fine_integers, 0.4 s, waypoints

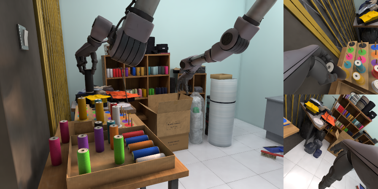R 623 -130 183, 0 0 -100, 100 0 0, 96, tips 15 -12 123, 26 105 124, 5 106 125, -16 106 122, -40 102 103. L 485 463 351, 0 0 -100, -70 -72 0, 31, tips 15 -23 124, 22 -69 125, 5 -69 125, -12 -42 56, -28 -40 51. Base. Camera -447 495 420, 93 -30 -20, -31 -95 -2
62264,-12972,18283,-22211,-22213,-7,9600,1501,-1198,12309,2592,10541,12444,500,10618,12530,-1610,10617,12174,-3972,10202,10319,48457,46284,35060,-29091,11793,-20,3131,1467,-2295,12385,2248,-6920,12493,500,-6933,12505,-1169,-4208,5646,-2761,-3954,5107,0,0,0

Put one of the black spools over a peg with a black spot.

62447,-12939,18378,-22213,-22211,-1,9600,1500,-1194,12310,2592,10539,12445,500,10616,12531,-1610,10615,12175,-3972,10200,10320,48631,46292,35186,-29095,11790,-21,1684,1608,-3782,12045,2150,-6041,12289,500,-6140,12265,-1145,-4129,5698,-2738,-3962,5100,9726,2364,10
